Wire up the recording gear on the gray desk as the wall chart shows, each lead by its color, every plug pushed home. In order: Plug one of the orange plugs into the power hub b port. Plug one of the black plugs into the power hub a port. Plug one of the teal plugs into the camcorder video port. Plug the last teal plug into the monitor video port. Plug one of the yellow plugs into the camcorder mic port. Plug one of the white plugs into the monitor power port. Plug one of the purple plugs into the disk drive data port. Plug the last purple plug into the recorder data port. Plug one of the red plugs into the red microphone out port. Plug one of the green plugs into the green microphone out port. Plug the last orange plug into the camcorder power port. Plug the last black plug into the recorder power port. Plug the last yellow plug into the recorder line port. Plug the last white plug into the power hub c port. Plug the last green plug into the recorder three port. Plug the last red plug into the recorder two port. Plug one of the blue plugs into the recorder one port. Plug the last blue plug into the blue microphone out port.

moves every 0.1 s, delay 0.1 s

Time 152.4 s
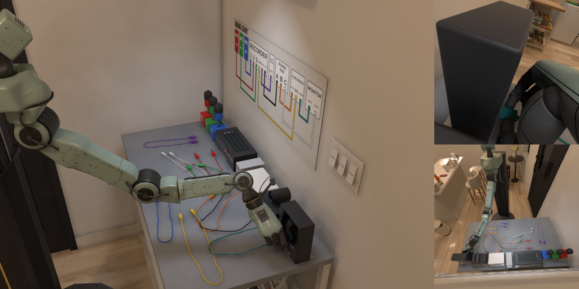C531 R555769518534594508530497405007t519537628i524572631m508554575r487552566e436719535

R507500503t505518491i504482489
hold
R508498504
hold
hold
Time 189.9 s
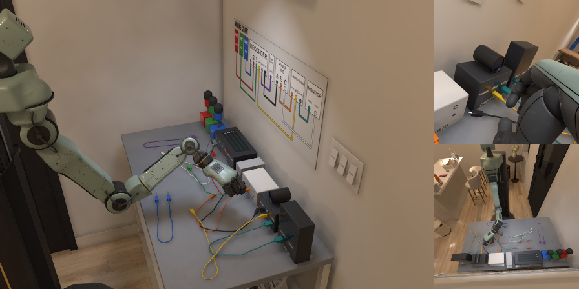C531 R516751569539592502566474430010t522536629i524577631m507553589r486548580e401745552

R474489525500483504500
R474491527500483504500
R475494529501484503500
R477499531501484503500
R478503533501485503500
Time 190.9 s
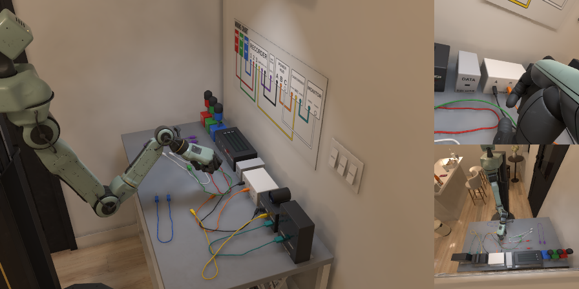C531 R489747601522595521596483477010t522536629i524577631m507553589r486548580e388750553

R478504535501486503500
R478504535501485503500
R478503535501485503500
R478503534502485503500
R477504534501485503500
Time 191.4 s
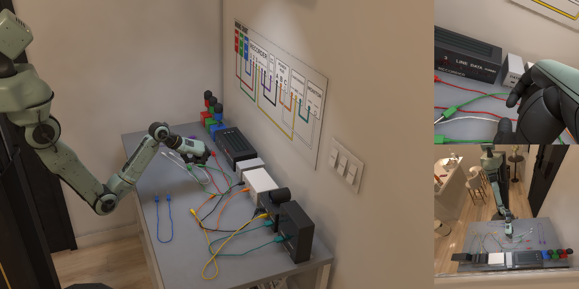C531 R474750623509596527599489508010t522536629i524577631m507553589r486548580e386750556

R477504534501486503500
R477504534501486503500
R477504534501485503500
R477504535501485503500
R478504534501485503500
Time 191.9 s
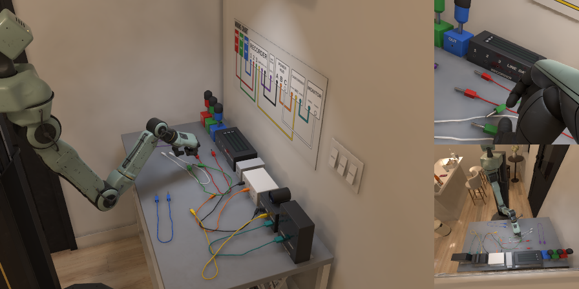C531 R462752640497596528594493533010t522536629i524577631m507553589r486548580e386748561

R477505534501486503500
R477505535502486503500
R477505536502485503500
R478504536501485503500
R480507533501487503500
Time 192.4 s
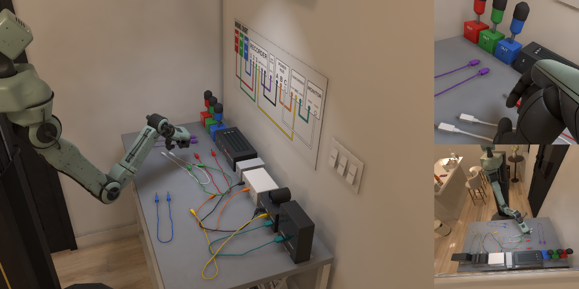C531 R447755662483595526580498560010t522536629i524577631m507553589r486548580e388745568

R485515526501490502500
R490523517501493502500
R495528507501497501500
R499529500
R500522499
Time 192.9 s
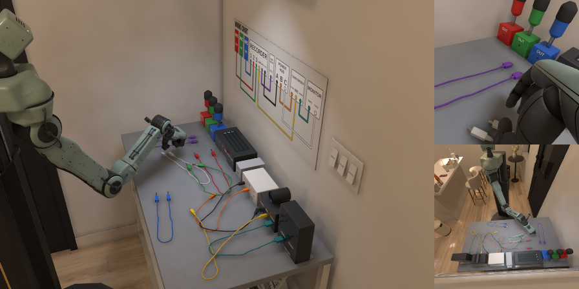C531 R439765674475594523568500573010t522536629i524577631m507553589r486548580e388743572

R500513499
R501505499
hold
R500500500
hold
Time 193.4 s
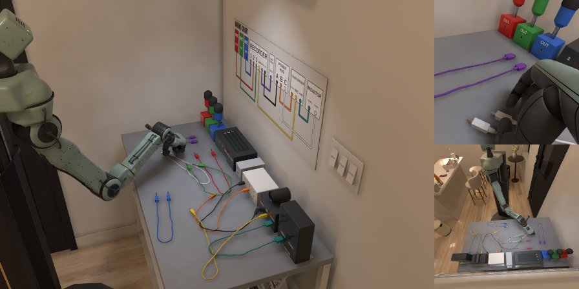C531 R439771674475594524568500573010t522536629i524577631m507553589r486548580e386745570

hold
R501501500
R501502500499500500500
R501503501499500501500
R500504501499500501500
R501504500
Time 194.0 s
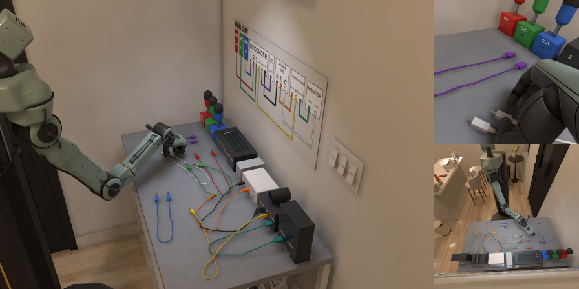C531 R439773674474594523568501573010t522536629i524577631m507553589r486548580e387744571

R500505500
R500505500
R500505500
R500504500
R500503500
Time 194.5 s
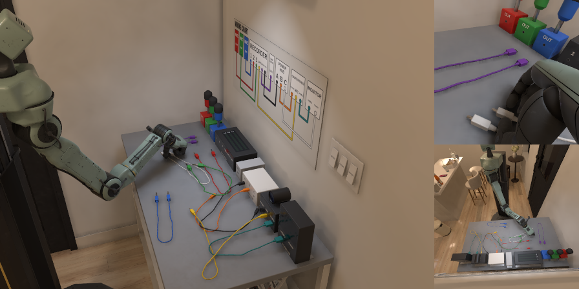C531 R440775674474594522568501573010t522536629i524577631m507553589r486548580e387744570

hold
hold
hold
R500501500
hold
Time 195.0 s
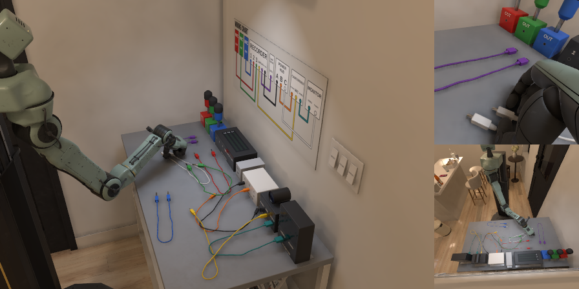C531 R440776674474594522568501573010t522536629i524577631m507553589r486548580e387744570

R500501500
R500501500
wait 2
Rt500502500i500497500
Rt500504500i500495500
Ri501495500
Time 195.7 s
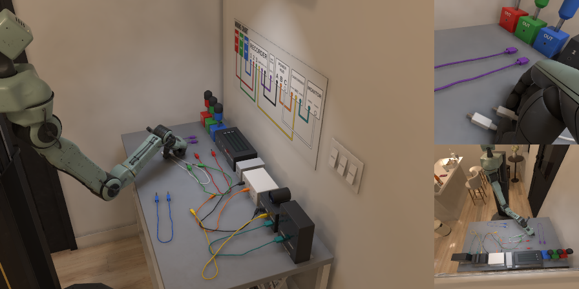C531 R440776674474594522568501573009t522536629i524576631m507553589r486548580e386744570

R500501500t500503500i501494500
Ri501495500
Rt500502500i501495500
Rt500503500i501494500
Rt500504498i500494497r500500499
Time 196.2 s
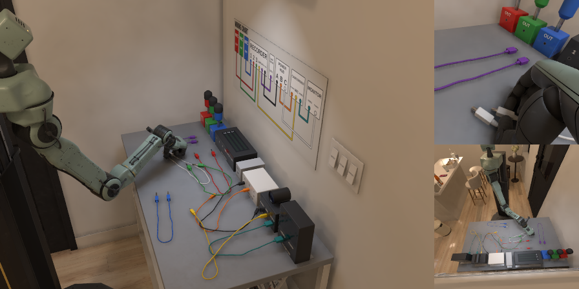C531 R440776674474594522568501573002t523540629i525569631m507553589r486548580e386745570

Rt501512494i502488493m501500496r500500497
Rt502519491i503483489r500500496
Rt502518491m500500496
Rm500500496r500500497
R500501500t502518491i503482489m500500496r500500497
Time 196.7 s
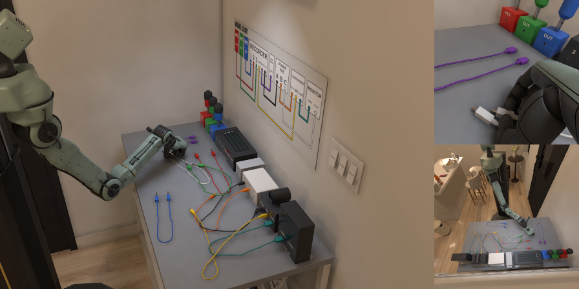C531 R440776674474594522568501573000t523541628i526567631m508553585r486548576e386745570

Rm500500496r500500497
Rm500500496r500501497
Rr500501497
Rm500500497r500501497
hold
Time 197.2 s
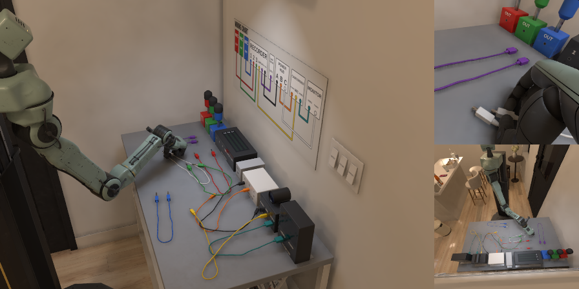C531 R439776674475594522568501573000t522541628i524567632m508553579r486549572e386745570

Rm500501498r500501498
hold
hold
R500499500r500501499
R500495500
R501487500
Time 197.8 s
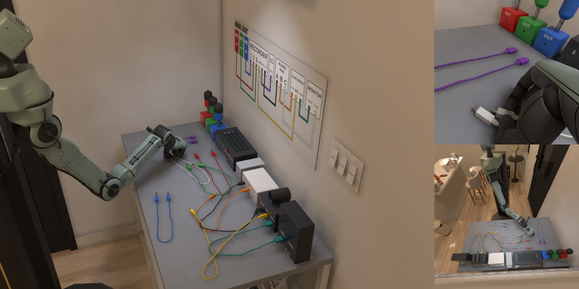C531 R439776674474594522568501573000t522541629i524567632m508554576r486551568e386745570

R501481498
R503478496503501503500
R505477495505502505500
R507476494506503507500
R507476493507504508500
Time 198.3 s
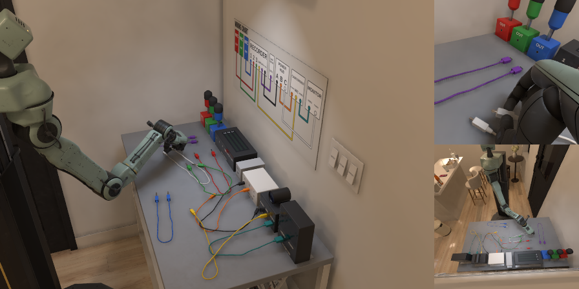C531 R441766673472592527570501572000t522541629i524567632m508554576r486551568e388744570

R508477492508504508500
R508478492508503508500
R508477492508503508500
R508476492508504508500
R507477492507504508500
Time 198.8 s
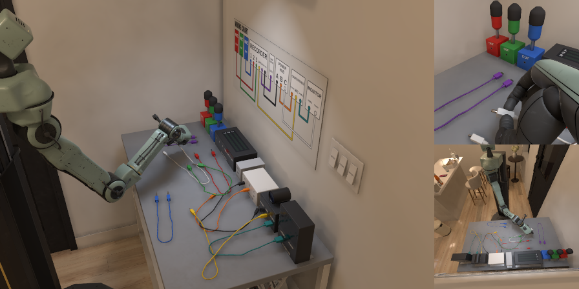C531 R444754670462583541574501567000t522541629i524567632m508554576r486551568e392744567

R507478492507504508500
R507478493508504508500
R507478493508504508500
R507478492508504508500
R507477492508503508500
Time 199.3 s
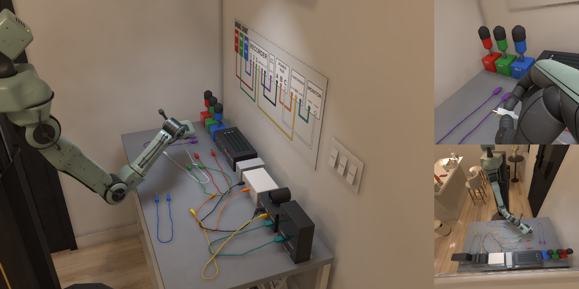C531 R448739666454568557579503561000t522541629i524567632m508554576r486551568e395744564

R507478492508503508500
R507478492508504507500
R508479491507504506500
R507479491506504505500
R508479490505505503500
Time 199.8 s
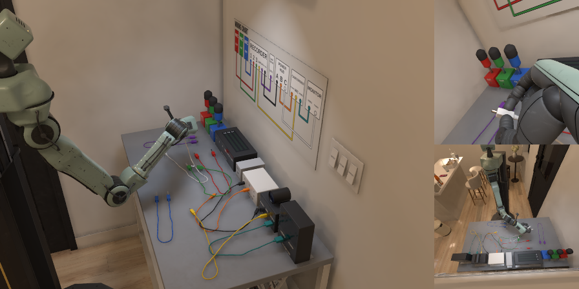C531 R452726662450552569583506555000t522541629i524567632m508554576r486551568e398744560

R509479490504505502500
R509479489503505502500
R509479488503505502500
R509480488504505502500
R509479488504505502500
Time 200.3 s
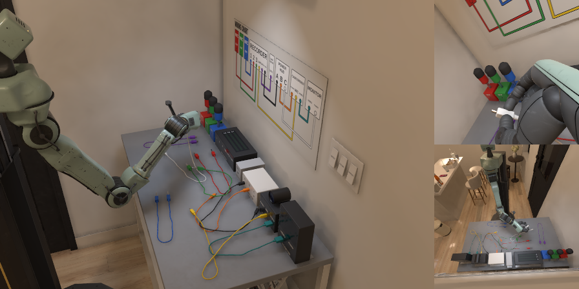C531 R457715657455545577587506548000t522542629i524567632m508554576r486551568e400743558

R509479488504505502500
R508479488504505501500
R508480489503505501500
R509480489503505502500
R508480489504505502500
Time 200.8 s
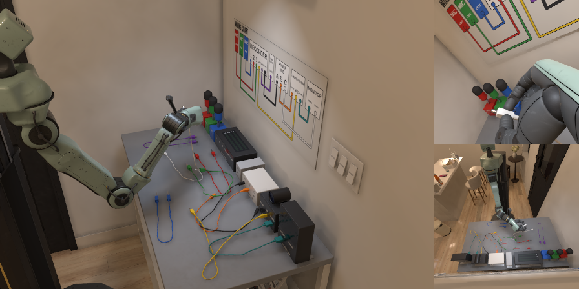C531 R462703650461537584592506540000t522542629i524567632m508554576r486551568e403742557

R508479488504505501500
R508479488504506501500
R508480488503506502500
R509480489503505502500
R509479489504505502500
